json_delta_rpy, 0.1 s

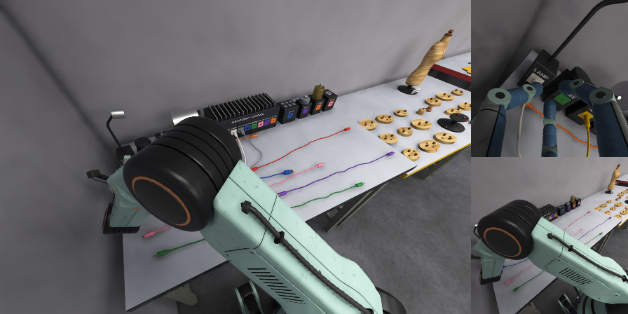R 569 385 92, 96 6 -27, 11 -98 15, 25, tips 0 -19 147, 20 12 147, -16 10 147. Base. Camera 53 182 593, 62 -24 -75, -37 -93 0

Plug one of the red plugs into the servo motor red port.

{"arm": {"position": {"x": -4.8, "y": -12.1, "z": 5.9}, "rotation": {"roll": -1.3, "pitch": 1.4, "yaw": 2.8}}}
